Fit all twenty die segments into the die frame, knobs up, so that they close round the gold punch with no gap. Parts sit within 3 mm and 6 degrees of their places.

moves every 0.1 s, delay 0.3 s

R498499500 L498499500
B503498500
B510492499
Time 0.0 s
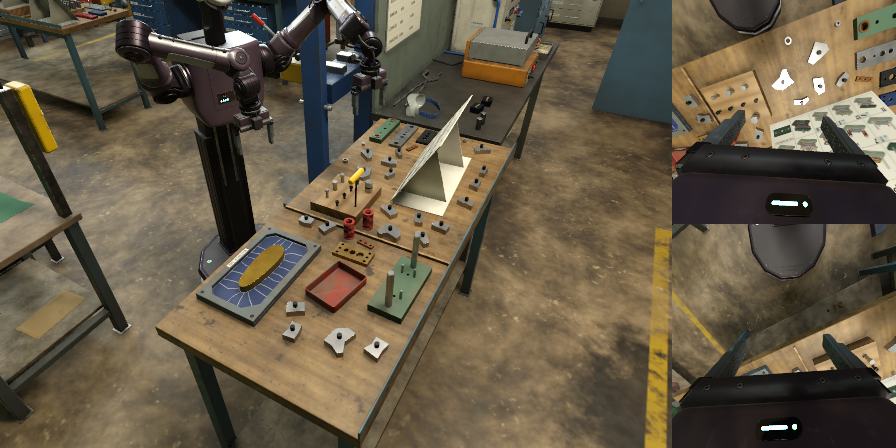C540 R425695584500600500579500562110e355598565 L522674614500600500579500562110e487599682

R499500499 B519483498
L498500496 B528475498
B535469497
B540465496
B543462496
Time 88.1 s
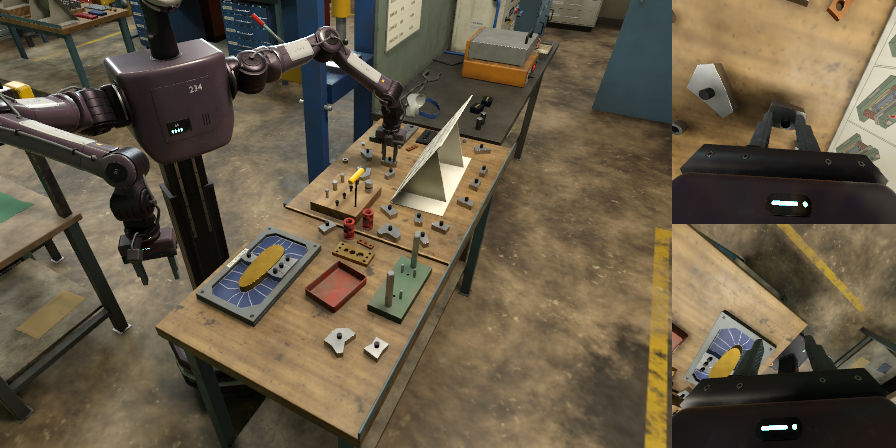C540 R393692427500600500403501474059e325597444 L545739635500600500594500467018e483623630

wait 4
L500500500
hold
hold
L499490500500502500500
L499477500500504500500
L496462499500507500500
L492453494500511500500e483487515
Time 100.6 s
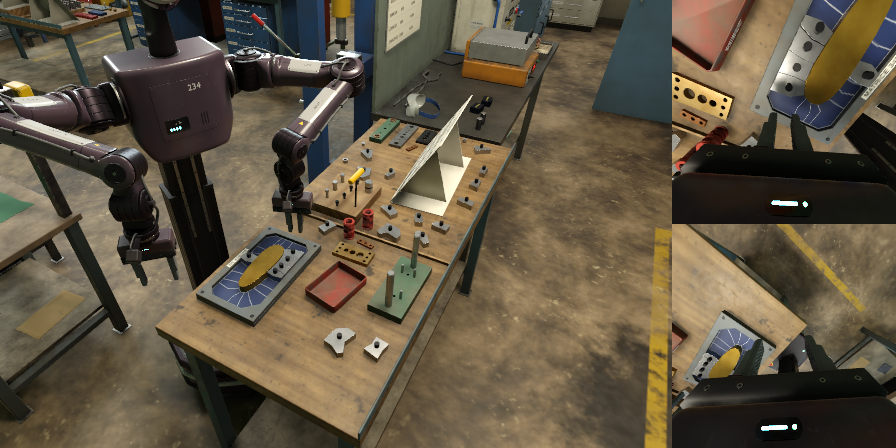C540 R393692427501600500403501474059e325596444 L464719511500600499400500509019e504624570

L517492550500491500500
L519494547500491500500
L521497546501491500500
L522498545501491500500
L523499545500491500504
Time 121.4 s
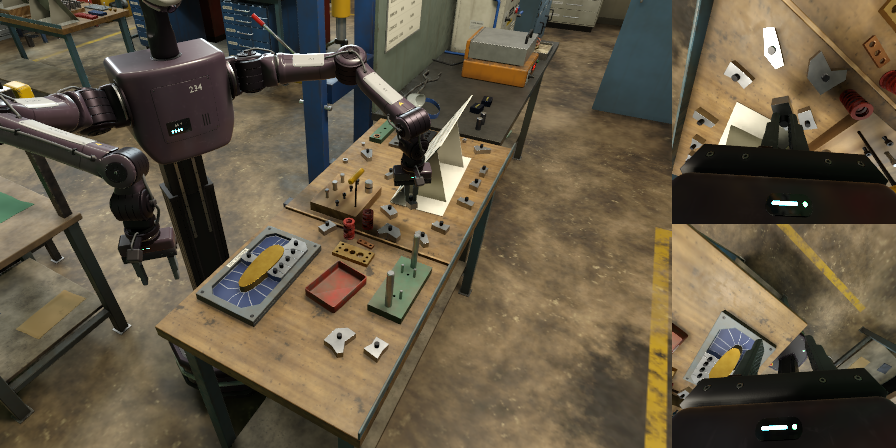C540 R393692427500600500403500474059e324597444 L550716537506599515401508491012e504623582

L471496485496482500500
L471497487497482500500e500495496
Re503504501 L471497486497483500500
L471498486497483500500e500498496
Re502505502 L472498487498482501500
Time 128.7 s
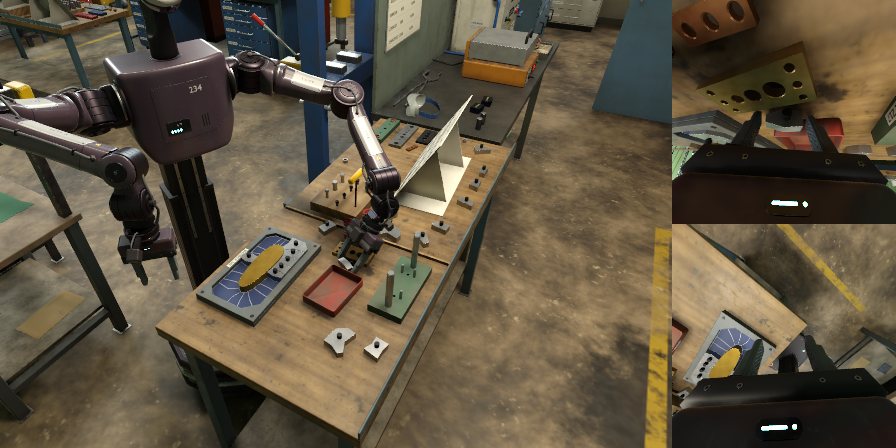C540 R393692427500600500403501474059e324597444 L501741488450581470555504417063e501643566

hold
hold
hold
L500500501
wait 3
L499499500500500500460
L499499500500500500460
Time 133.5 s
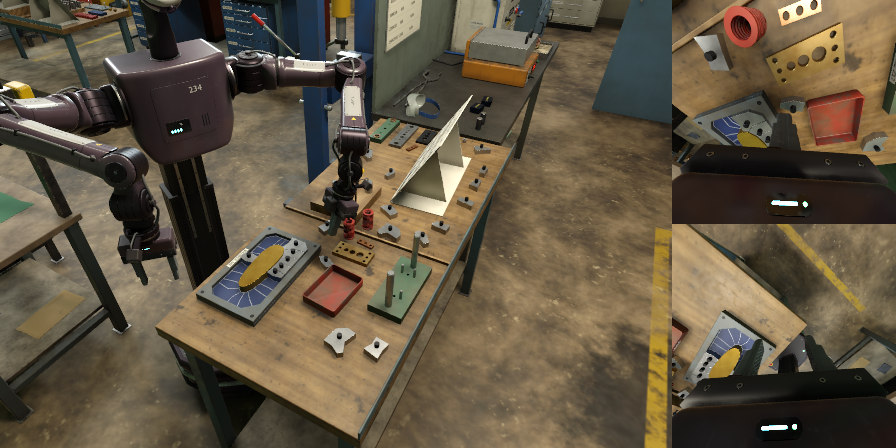C540 R393692427501600500403501474059e324597444 L490720500475596485553501415000e504631581

L496503496499516494500
L496503497499516494511
L497503497499516494500
L497502496500516494506
L497502496500516495500
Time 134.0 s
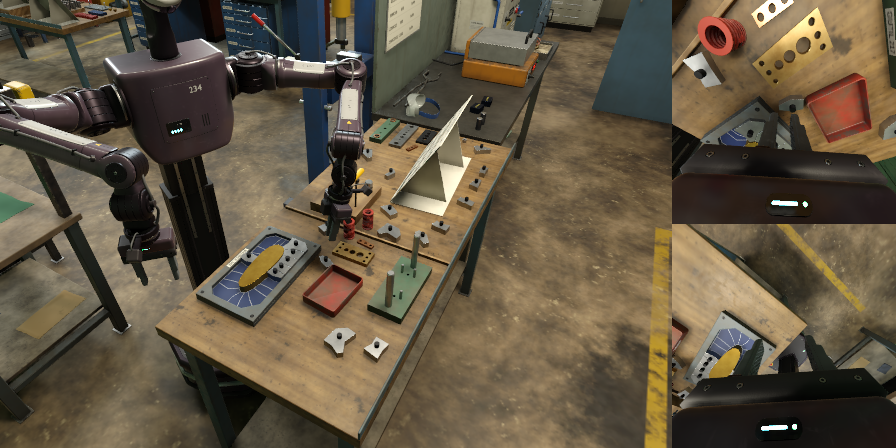C540 R393692427500600500403501474059e324597444 L489722497482598489529495404023e504631576

L497502496500516495503e499495484
Re503500499 L497502496500516494500
L496501496500516495500e498498483
L496503496501516495500
L496507497501516495500
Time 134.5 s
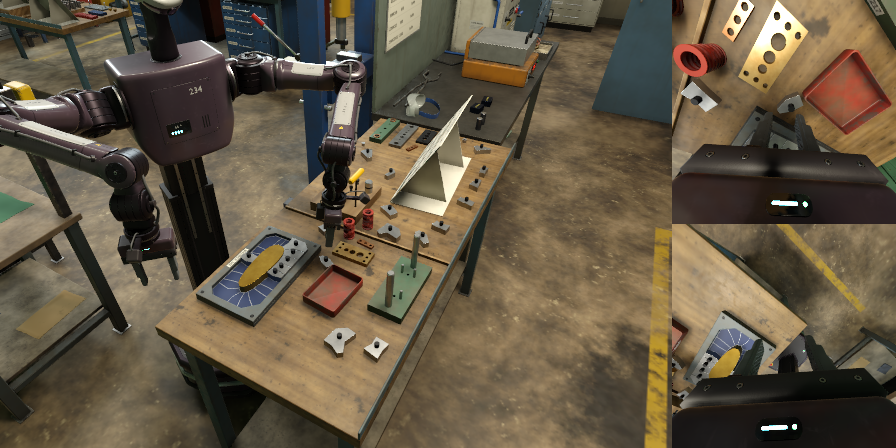C540 R393692427500600500403500474059e324598444 L488724495490599494497494400032e504628568

L497506496501516496500
L497507496502516496500
L497509496501517496500
L497513497501516497500
L498519499501513498500
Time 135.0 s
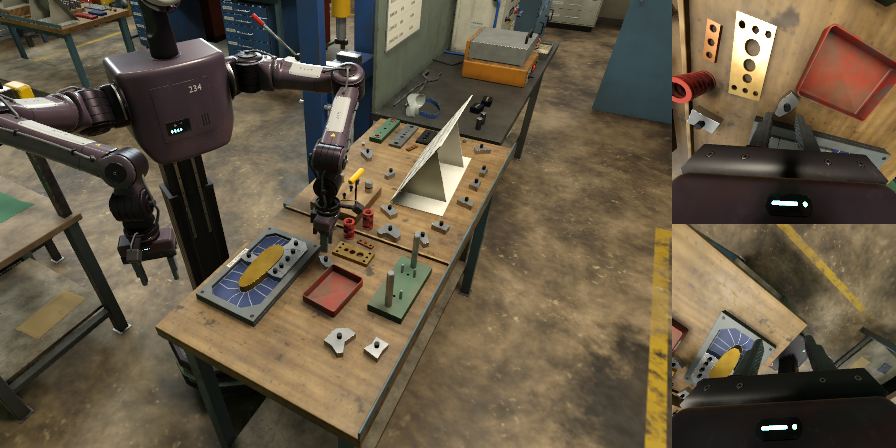C540 R393692427501600500403501474059e324597444 L486727492497600499466498406032e502629560

L499523501500510499500
L499519502500507499500
L499511501500504500500
L500504501500502500500
hold
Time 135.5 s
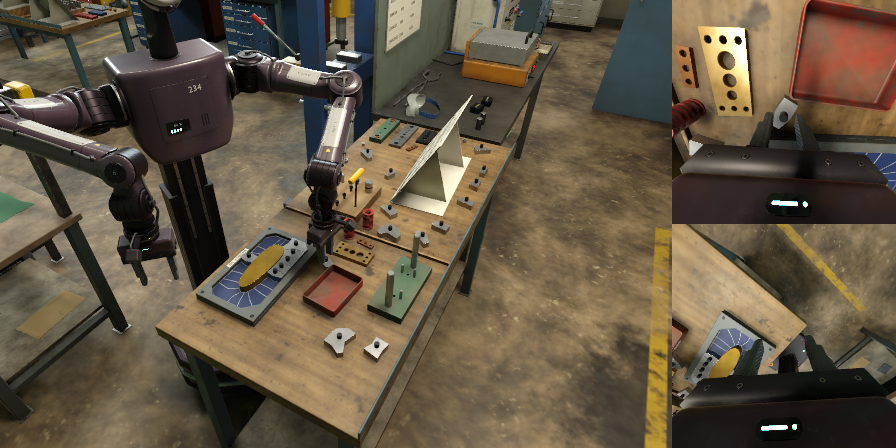C540 R393692427501600500403501474059e324597444 L485737491500600500445500416032e500633555

hold
L499499501499500500468
hold
hold
hold
hold
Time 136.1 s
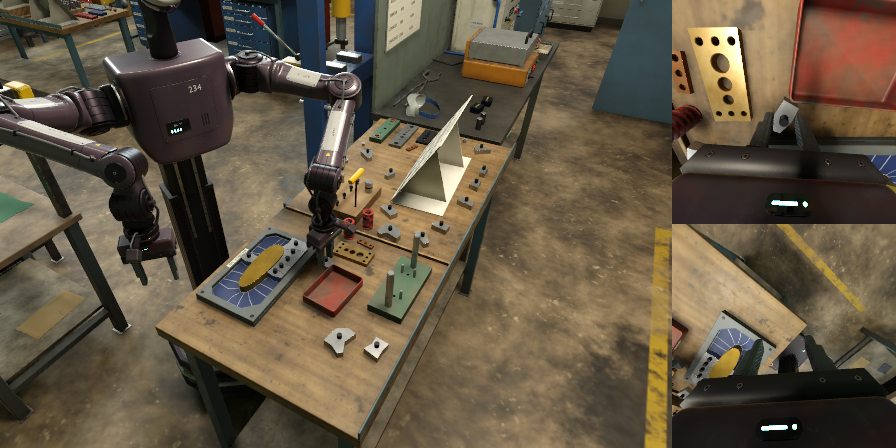C540 R393692427501600500403501474059e324597444 L485738491500600500444500417032e500633555

hold
hold
hold
L500493501500496500500
L500486501500492500500
L499478501500488500500
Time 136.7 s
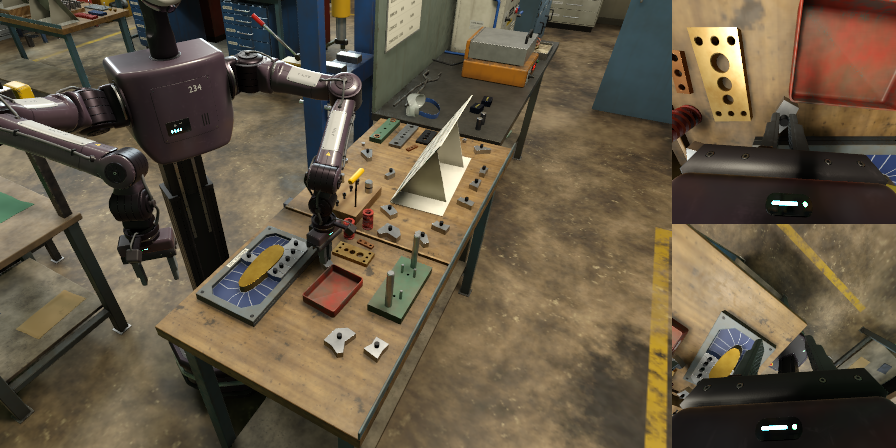C540 R393692427501600500403501474059e324597444 L485738491500600500444500417012e500633555

L497474503500484500500e501490502
Re503501499 L494478504500482500500
L491487505500482500500e501497501
L490493507501482500500
L490494506500482500500
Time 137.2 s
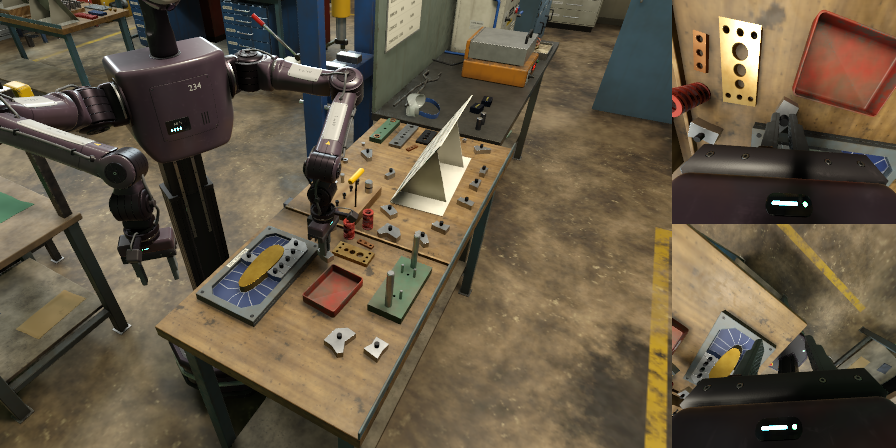C540 R393691427501600500403501474059e324596444 L484728492500600500466500406012e501630558

L489497508500482500500
L488498508500483500500
L488498508500483500500
L488497508500482500500
L488496508500482500500
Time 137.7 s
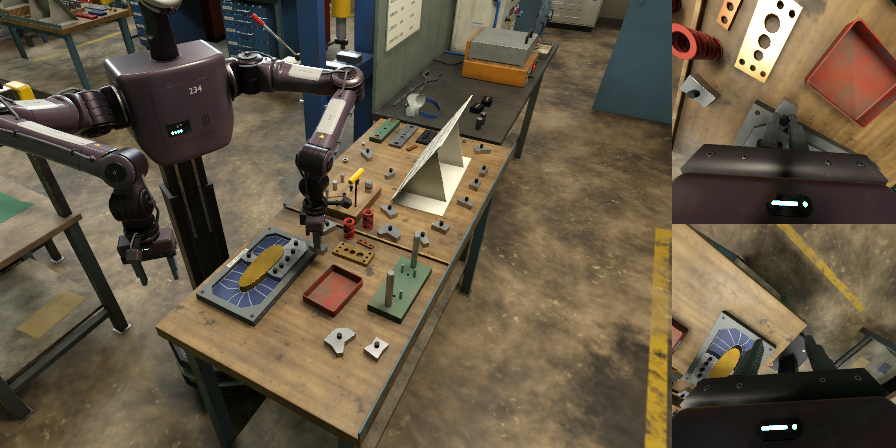C540 R393692427501600500403501474059e324598444 L479726495500600500500500400012e502631560

L488497508500482500500e500496498
Re504498499 L488498508500482500500e499492496
L488496507500482500500
L487496507500483500500
L487498508500483500500
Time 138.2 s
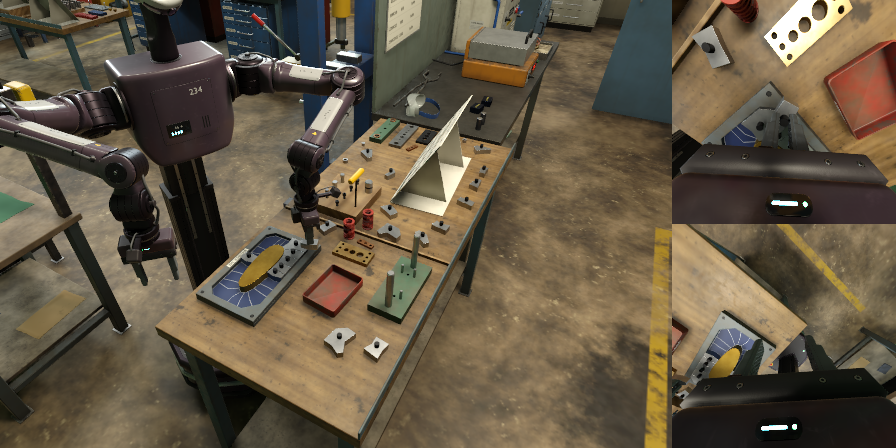C540 R393692427500600500403501474059e324598444 L472725499500600500535500406012e502630561

L488496508500482500500e500496497
Re503500499 L488496509500482500500e500491496
L488495509500482500500
L488496509500482500500
L488498510500482500500e500497497
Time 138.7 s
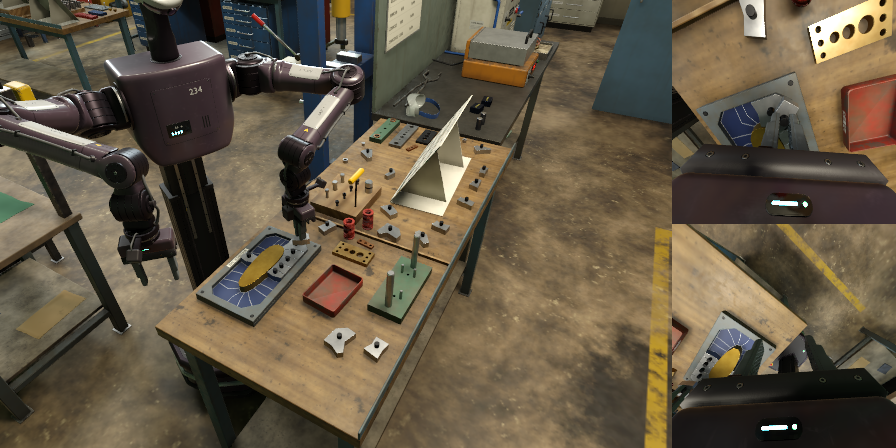C540 R393692427500600500403500474059e324598444 L466724503500600500564500423012e502629561

L488496508500482500500e499491495
L488495508500482500500
L488496508500482500500e499497497
Re502504500 L488497509500482500500e499496496
L488497508500482500500e499492494
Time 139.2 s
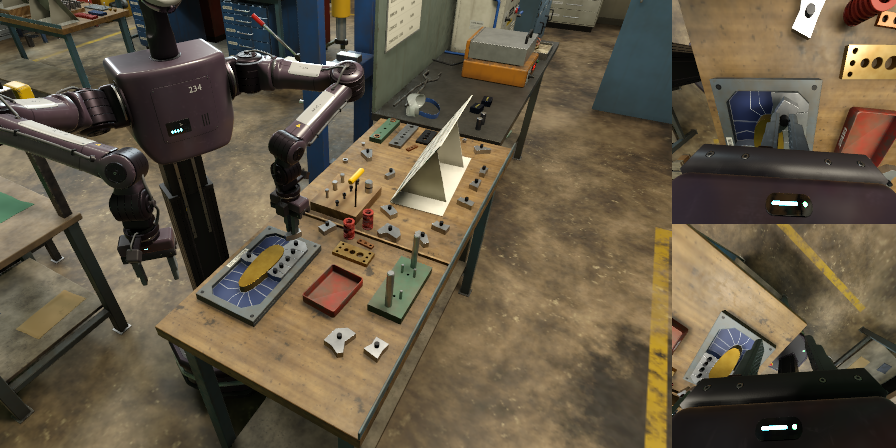C540 R393691427501600500403501474059e325596444 L459722507500600500587500450012e502626560

Re502505502 L489500508500483500500
L490503506500483500500e499502495
Re502504502 L494511506500486500500
L498513502499491500500e499506497
L499513503500495500500
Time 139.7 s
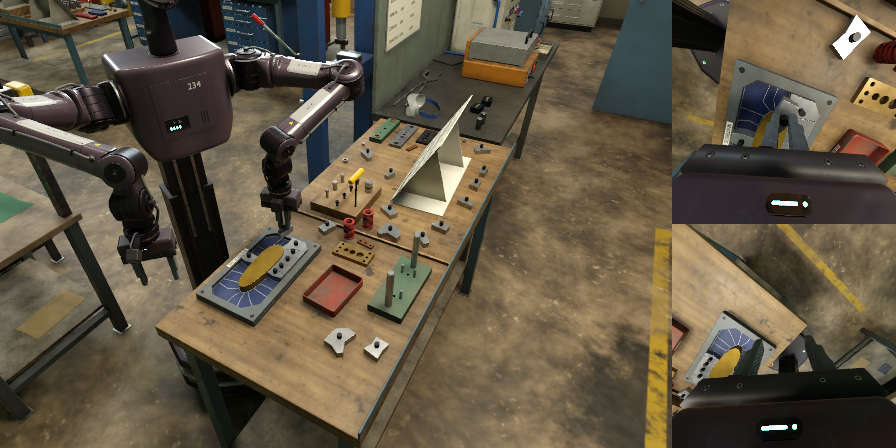C540 R393692427500600500403500474059e324597444 L453723511500600501598500483012e502626558

L500506501500497500500
L500503501
hold
hold
hold
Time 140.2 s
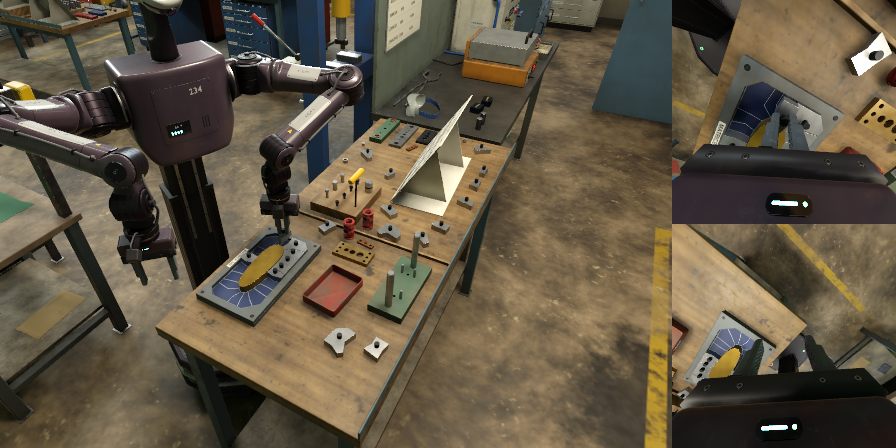C540 R393692427501600500403501474059e324598444 L453728512500600500600500493012e501629557

hold
hold
L500499501
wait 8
L499500501500499500500
L499502500
L500503500
L500503501
L499503501
L499504500
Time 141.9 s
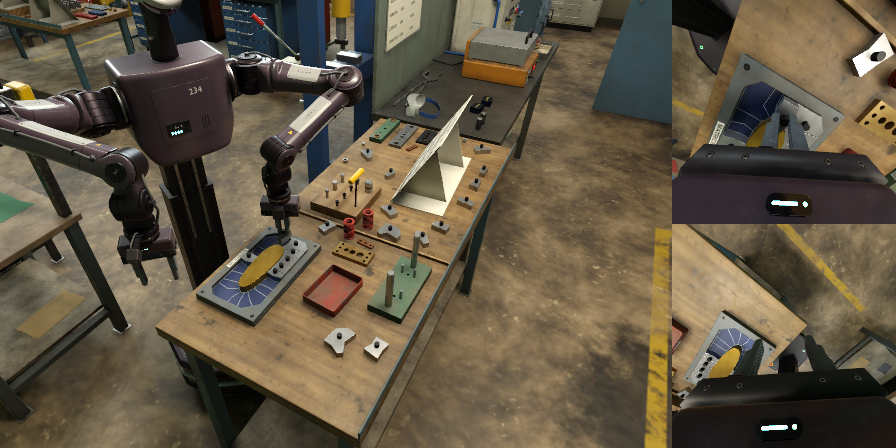C540 R393692427501600500403501474059e324598444 L453729511500600500600500494012e501630557

L499503500
L499502500
L499501500
L499501501
L500502501
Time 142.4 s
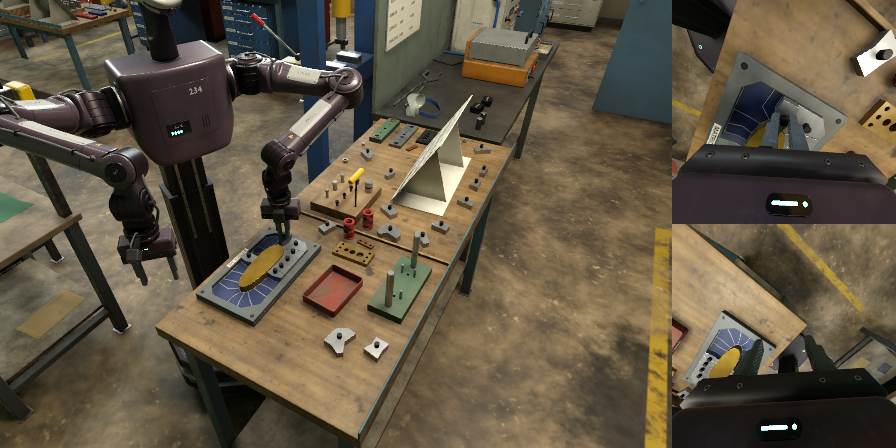C540 R393692427501600500403501474059e324598444 L453731511500600500600500494012e501631556

L500503500
L500503501
L500503501
L500503501
L500503501
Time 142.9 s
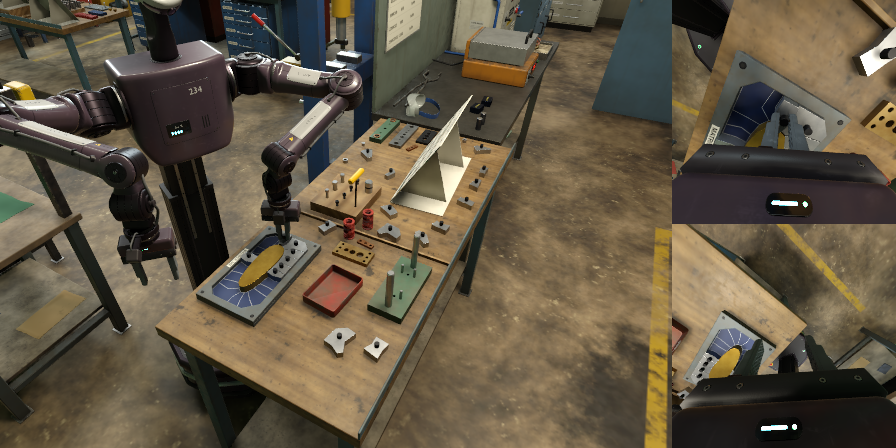C540 R393692427501600500403501474059e324598444 L453733511500600501600500494012e501632556

hold
hold
L499499501
hold
hold
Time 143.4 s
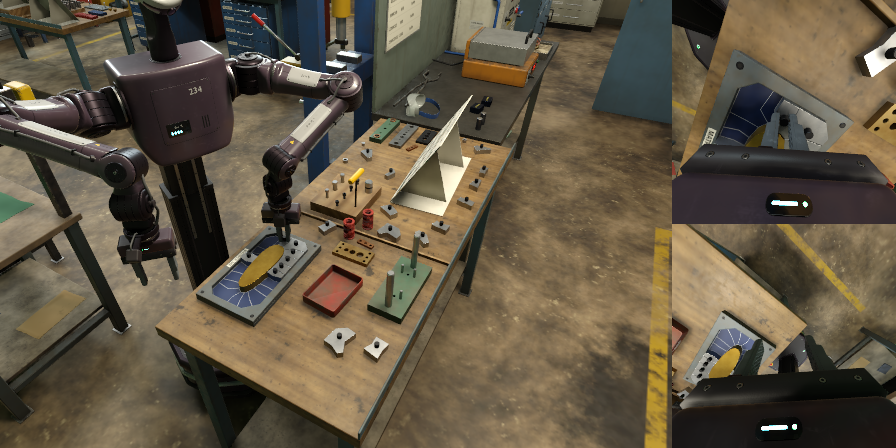C540 R393692427501600500403501474059e324598444 L453735511500600500600500494012e501633556

hold
hold
hold
hold
hold
hold
hold
L500500500
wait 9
L499500500500500500514
L499500500500500500507
hold
hold
L500497502
L501489503
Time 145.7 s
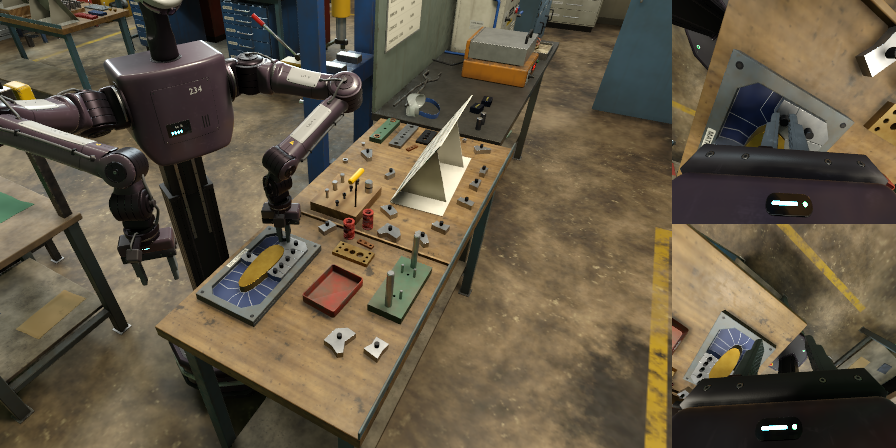C540 R393692427501600500403501474059e324598444 L453735510500600500600500494023e501633555

L503478505
L509467512
L515463520500501500500e507478532
L521470529
L524480536500501500500
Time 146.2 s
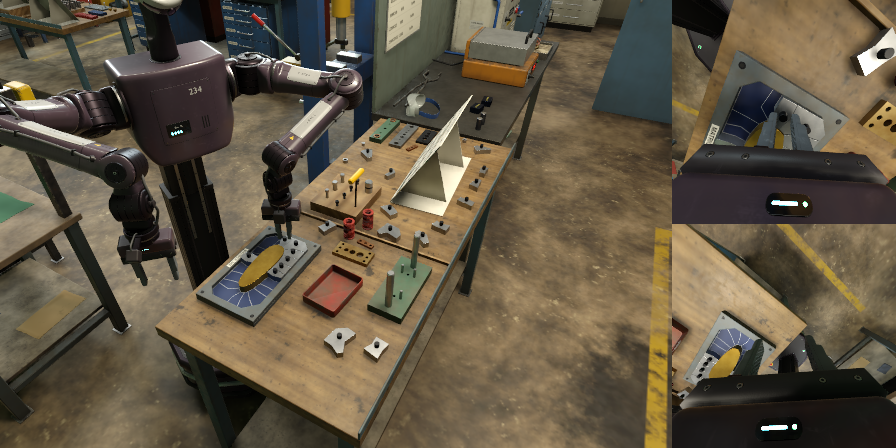C540 R393692427501600500403501474059e324598444 L454729512500600500600500493019e502628561

L525486540
L525489540500501500505
L525492541
L525495543501501500504
L525497544
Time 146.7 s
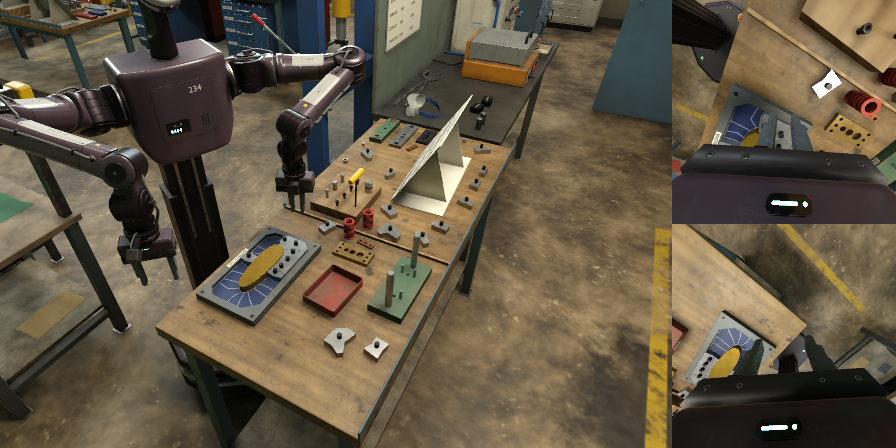C540 R393692427501600500403501474059e324597444 L466715529500600500600500492019e503624592

L525498545500501499500e466517561
L525500544
L525501544500501500503
L525500543e463498536
L524500543501501500506e466488528
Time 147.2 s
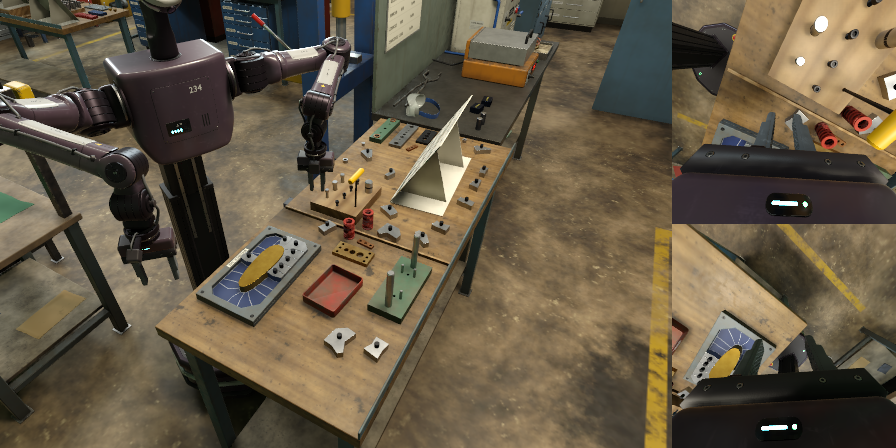C540 R393692427500600500403501474059e324598444 L481714553500600500599500490023e485631628

Re503499499 L524499545e468480523
L526500545500501499508e472473517
L527499543e480473510
L531498538500501499500e490474503
L535501535
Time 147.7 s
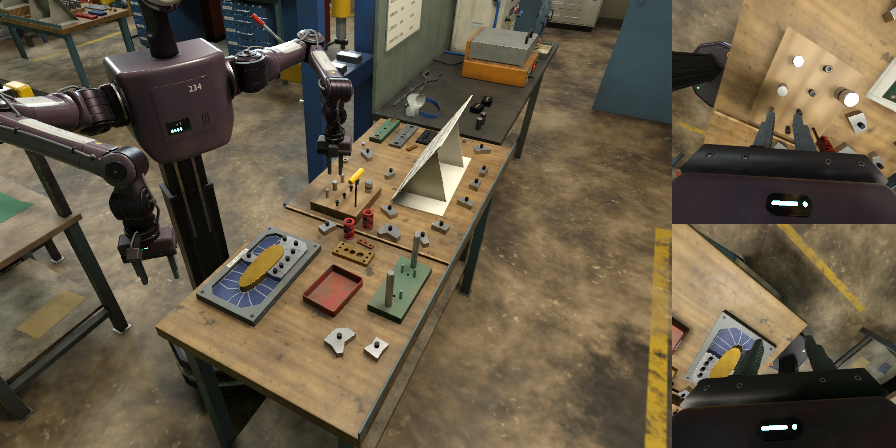C540 R393692427500600500403500474059e325598444 L495714578499600500599501488031e465624644

L537503533500501500500
L539504530
L540505528500501499500
L543504525501501499500
L545503522501501499500e525509485
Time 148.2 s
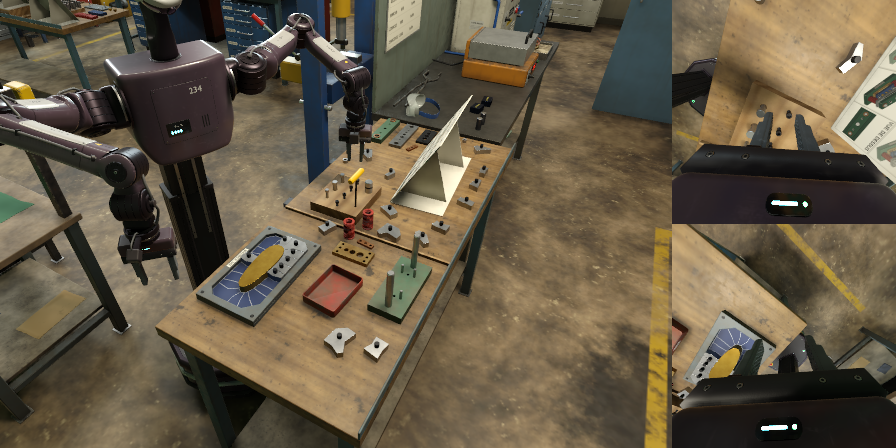C540 R393692427500600500403501474059e325598444 L514715599500600500599500486031e464616643

L545505520500501500500
L540512518500501500500
L526527512
L512538505
L504536501
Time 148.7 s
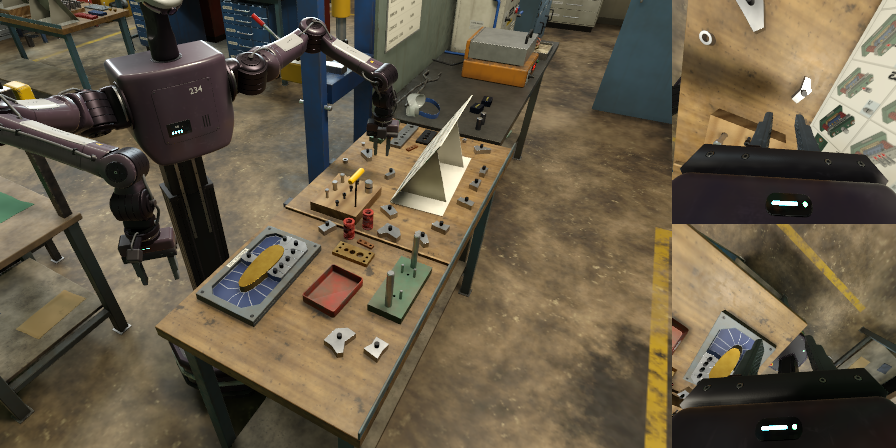C540 R393692427500600500403501474059e324598444 L539718612499600499599501484031e477620635

L500529500
L498520500
L498511500500500499500
L498504500
hold
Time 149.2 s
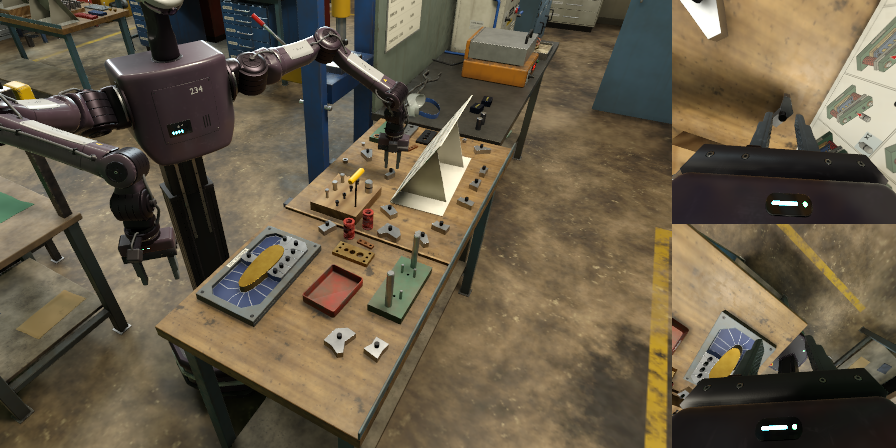C540 R393692427500600500403501474059e324598444 L545736614499600500599501484031e485625628

hold
L499499500
L499499500500500500469
hold
hold
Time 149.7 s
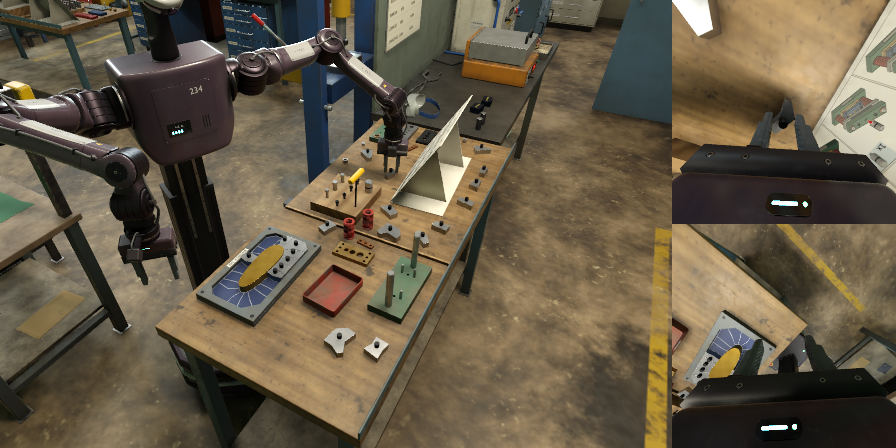C540 R393692427500600500403501474059e324598444 L545738614500600500599500484031e485625628

hold
hold
hold
hold
hold
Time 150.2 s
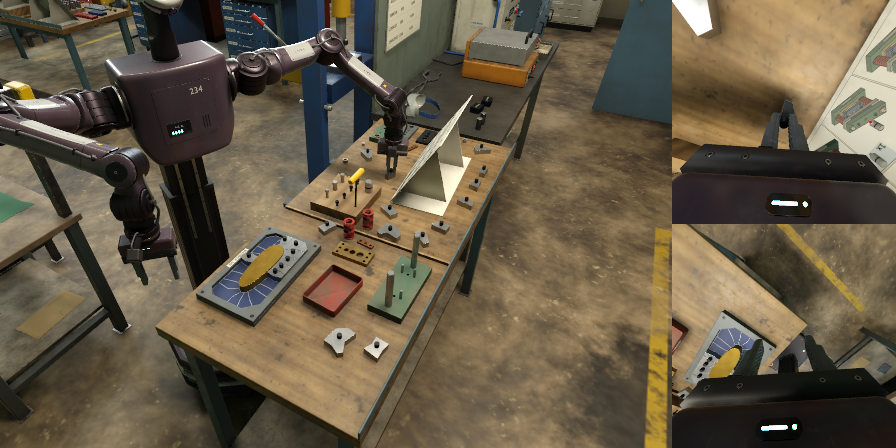C540 R393692427500600500403500474059e324598444 L545738614500600500599500484012e485625628

hold
hold
L498499500
L498499499
hold
hold
L498499500500500500514
L498499500500500500512
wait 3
L498499500500494499500
L498499498500486499500
L498499498500475500500
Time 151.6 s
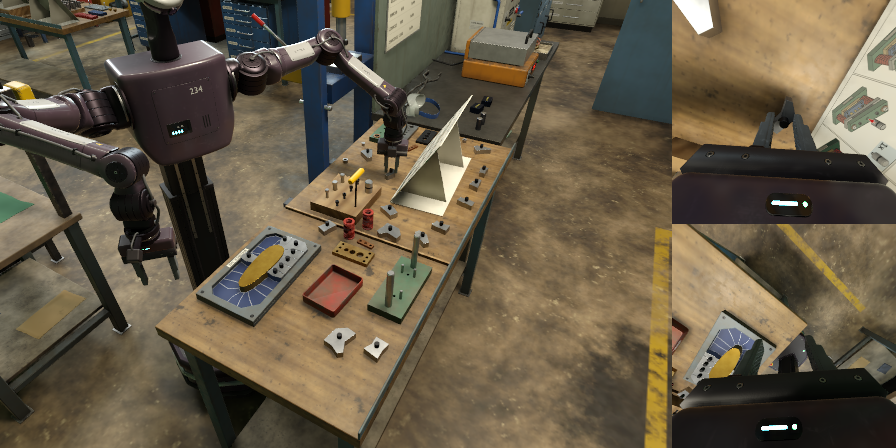C540 R393692427500600500403501474059e324598444 L545738613500600500599500484026e485625628

L498499500500463500500
L499499500500457500500
L499499500500456500500
L498499501500468500500
Le499504501
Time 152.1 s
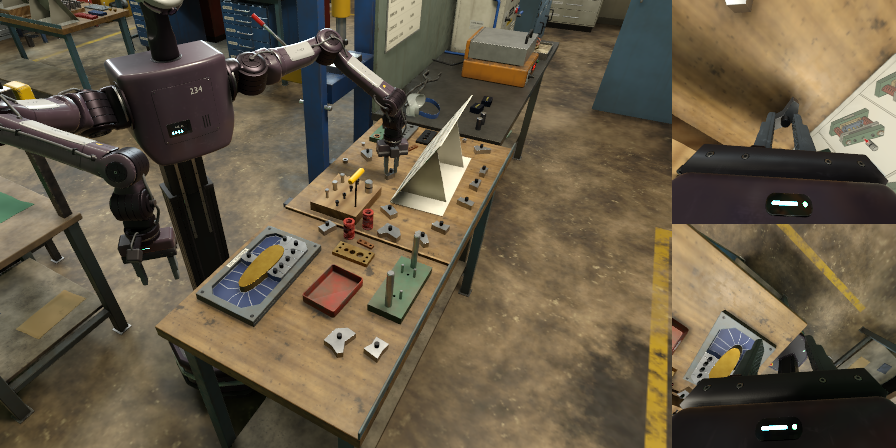C540 R393692427500600500403501474059e324598444 L544739613500600500595500530024e485625628

hold
L499498500500500500500
hold
hold
L500500500
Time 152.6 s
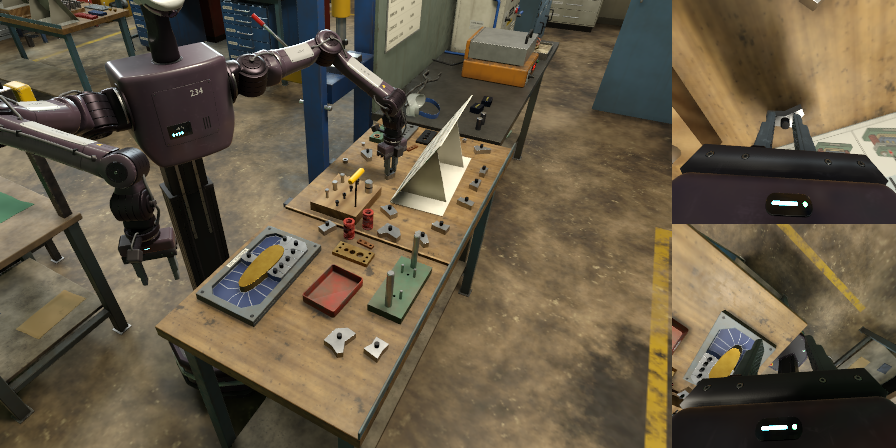C540 R393691427501600500403501474059e324599445 L544739613500600500578500562024e484626629

L501500499500500500476
hold
hold
hold
hold
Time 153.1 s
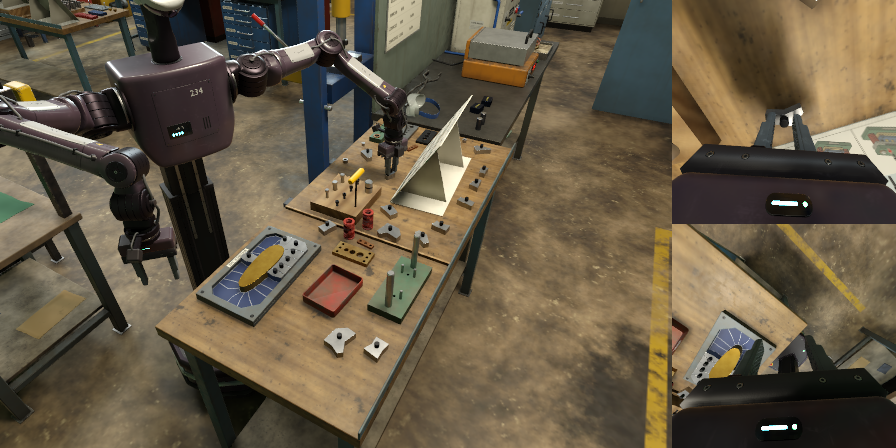C540 R393692427500600500403501474059e324599445 L545739613500600500578500563024e485626628

hold
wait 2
L499489501500504499500
L499477501500508499500
L499464501500512500500
L496456500500516500500
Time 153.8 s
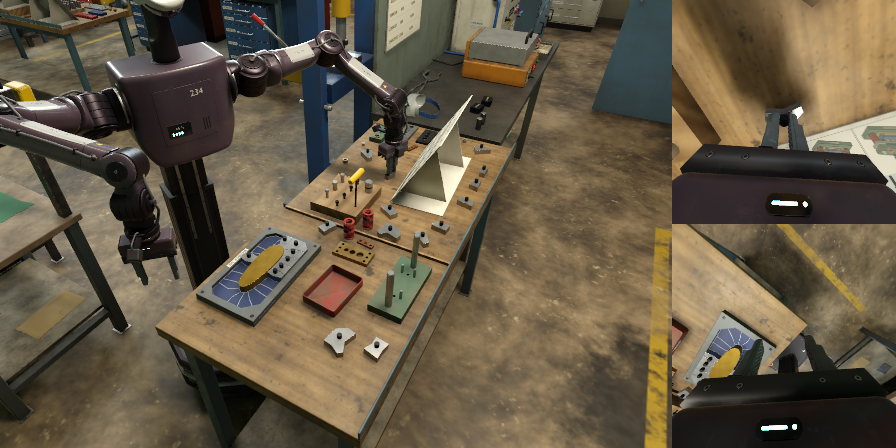C540 R393692427500600500403500474059e324599445 L545738613500600500579500562012e484626629

L489461496500518500500
L480472491500518500500
L473483488500518500500
L469490488500518500500e484494511
L465495488499518501500
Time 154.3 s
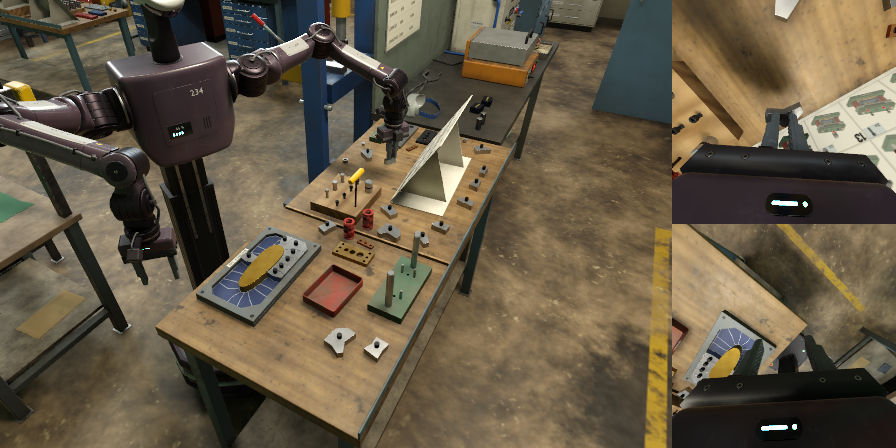C540 R393691427500600500403500474059e324599445 L542719612501600500593499538012e476620635

L463496488499518501500
L464496487500518500500
L466496485500518500500
L467497484500518500500e490497505
L468498483500518500500
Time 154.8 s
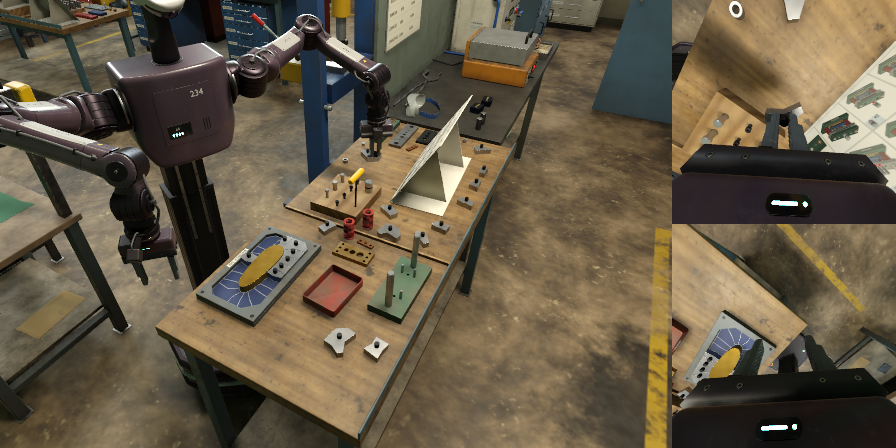C540 R393691427500600500403500474059e324599445 L524716605500600500600500503012e466615642

L470498481500518500500
L473498479500518500500
L475498476500517500500
L476497474500518500500e508505497
L478496473500518501500
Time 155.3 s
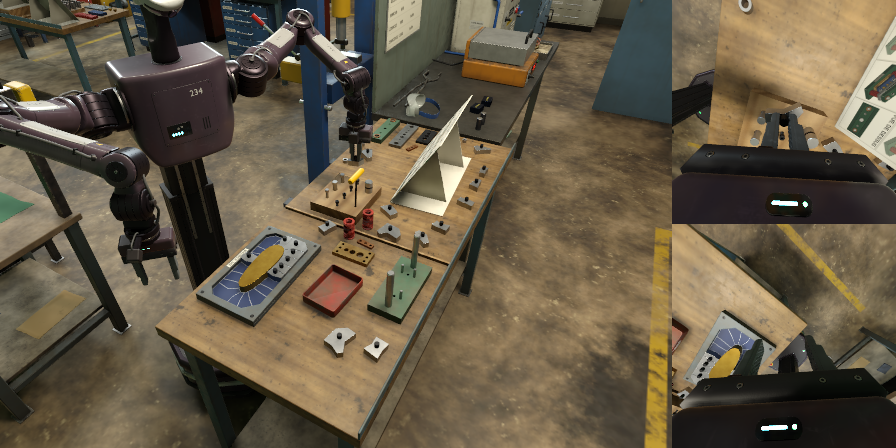C540 R393692427500600500403500474059e324599445 L507715595501600500595499468012e462613643

L479497472500518501500
L479499471499518500500
L479499470499518500500
L479499469500518500500
L480499468500518500500
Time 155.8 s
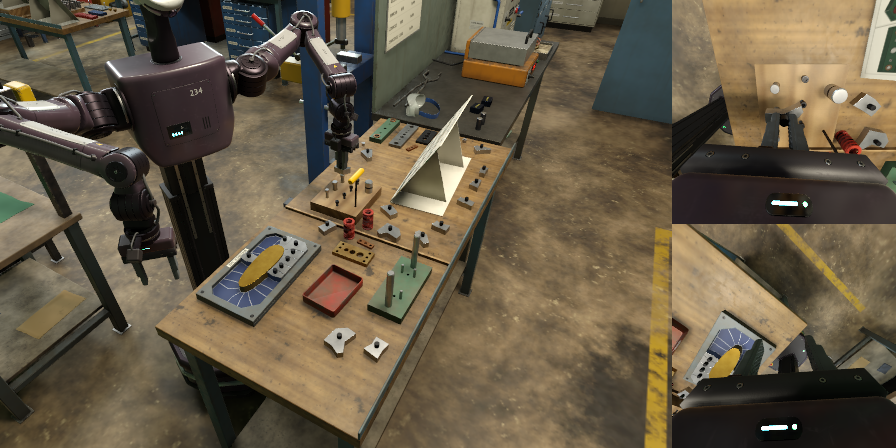C540 R393692427500600500403500474059e324599445 L495714579500600500578500438012e468615640

L481499467500518500500
L480500467500518500500
L480500468500518500500
L479500469500518500500
L479501470500518500500
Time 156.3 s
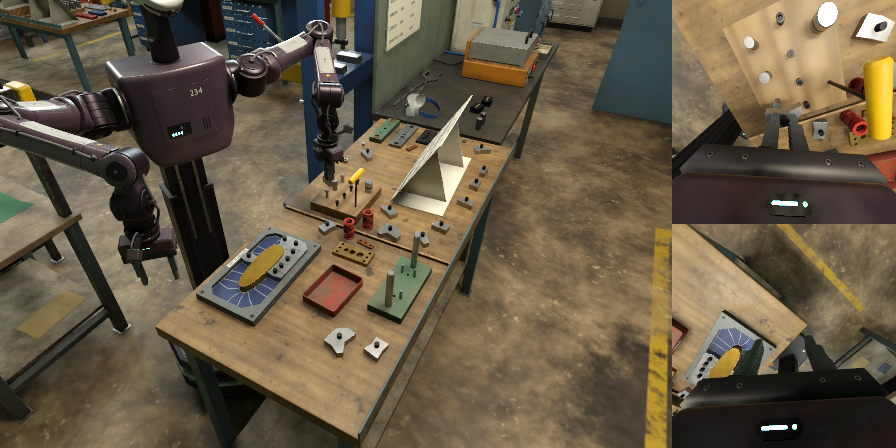C540 R393692427500600500403500474059e324599445 L485714561500600500552500414012e483623629

L479502470499517500500
L479502471499517500500e521514460
L480501473500517500500e519507457
L480501474500517499500e517502454
L477504475500517500500e514500453
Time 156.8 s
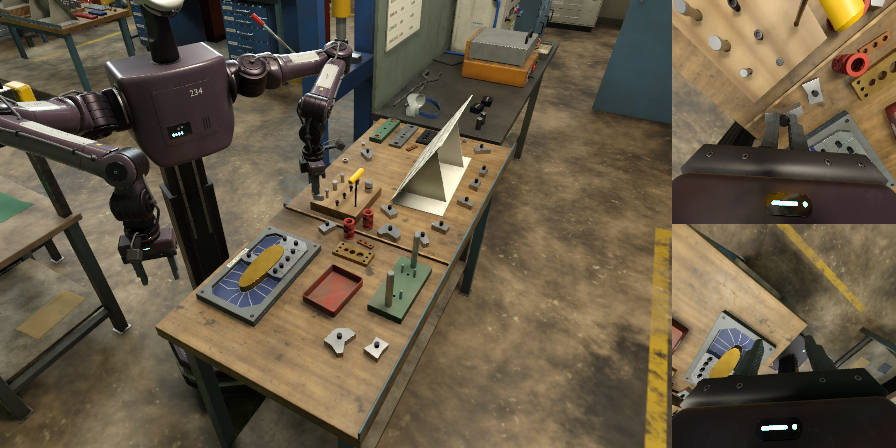C540 R393692427500600500403501474059e324598445 L474715544500600500520500402012e497633610

L474504475500518500500e511496450
L472503475500518500500e507493447
L472504475499518500500e503490446
Re503501499 L473506475499518500500e499487446
L475506476500518500500e494486447
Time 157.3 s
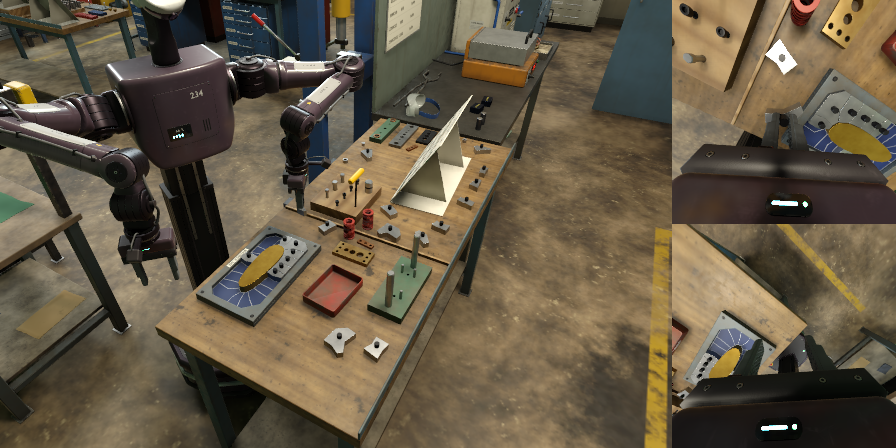C540 R393691427501600500403501474059e324598445 L462717529500600500486500401012e504632583

L476507477500518500500e491488451
L482512483500515500500
L489515490499512500500
L495516498499509501500
L499512502499505501500
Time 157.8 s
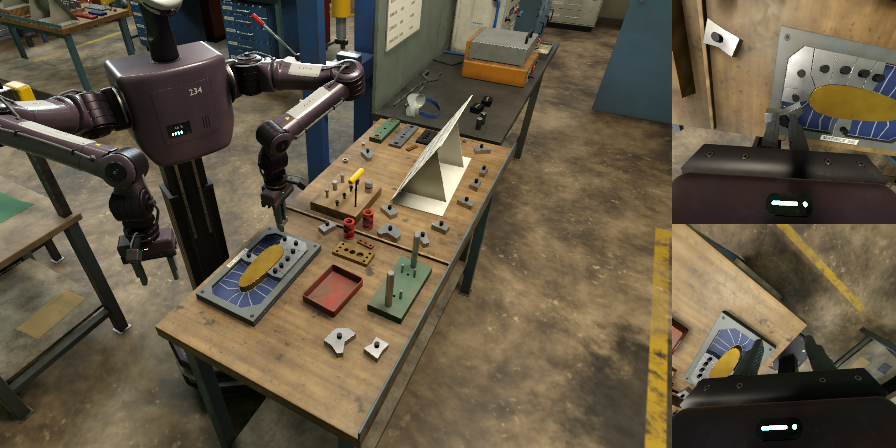C540 R393692427500600500403501474059e324598444 L448722515501600500453501412012e501627556

L500507503500502500500
hold
hold
L500499500
hold
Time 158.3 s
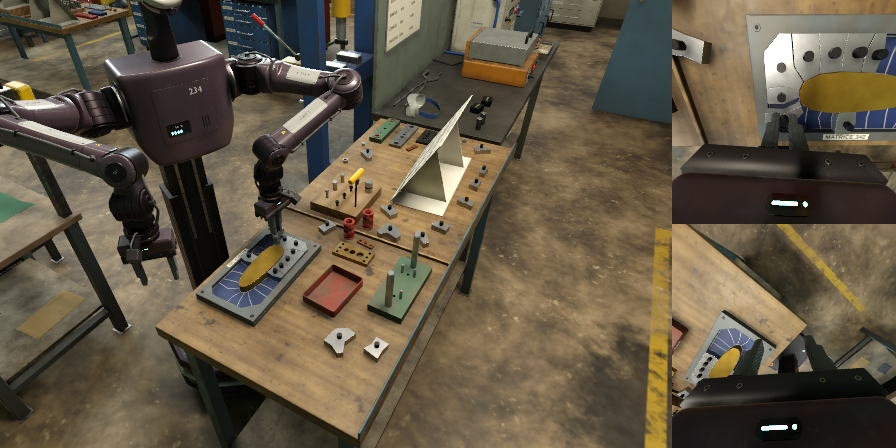C540 R393692427501600500403501474059e324598444 L446729514500600500443500418012e500630554

hold
hold
hold
hold
L500499501
L502499501500501500500
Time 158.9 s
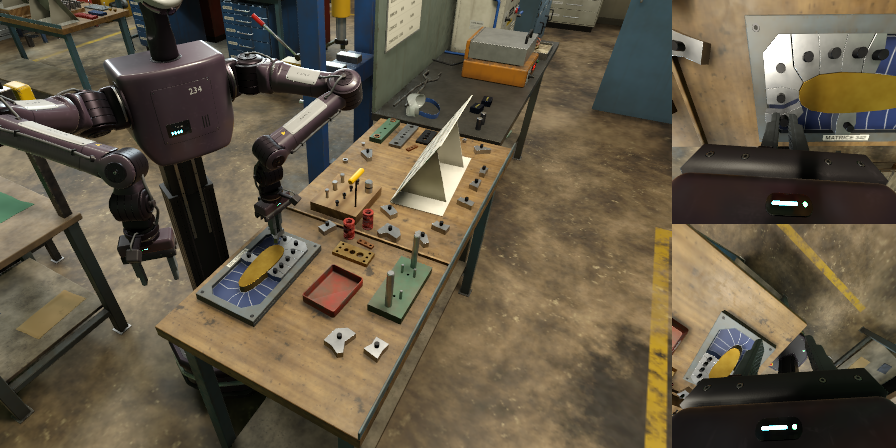C540 R393692427501600500403501474059e324598444 L447729513500600500443500418012e500630554

L502501501
L500504501
L499504501
L499503501
L500502500
L500502500
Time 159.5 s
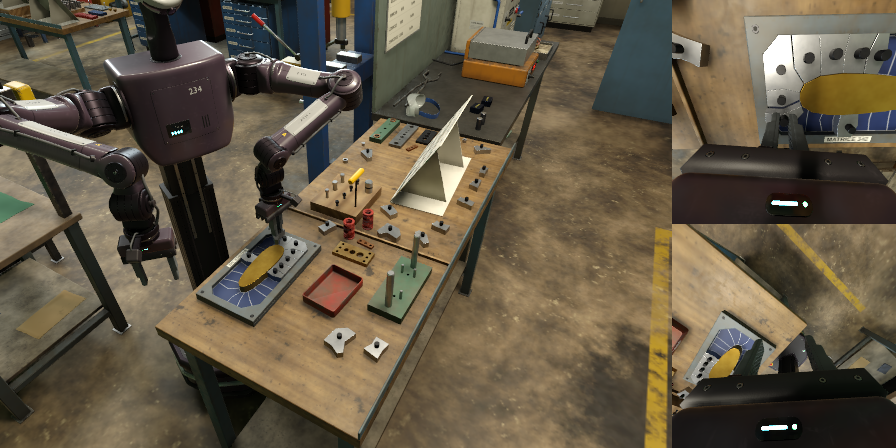C540 R393692427501600500403501474059e324598444 L447730513500600500442500418012e500631554

L499501500
L499501501
L500502501
L501503501
L500503501
